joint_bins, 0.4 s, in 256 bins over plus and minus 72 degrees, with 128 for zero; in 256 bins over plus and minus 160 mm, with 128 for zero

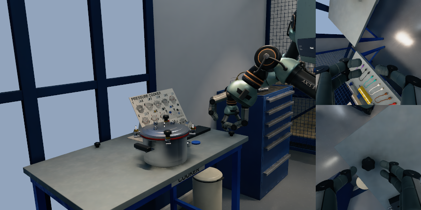R joints -1 44 63 47 -70 -47, 364 -579 49, 0 0 -100, 89 46 0, 49, tips 0 -34 145, 12 32 146, -12 33 146. L joints -12 28 141 19 -90 21, 437 281 320, 58 0 -81, -81 0 -58, 25, tips 0 22 130, 12 -20 131, -12 -20 130. Torso joints 943. Base. Camera 438 1131 556, 21 -96 -20, -98 -21 -4

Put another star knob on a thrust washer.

131 124 120 125 132 124 100 128 128 128 128 128 128 128 128 128 128 128 128 128 128 128 50 128 128 128 128 128 128 128 128 128 128 128 128 128
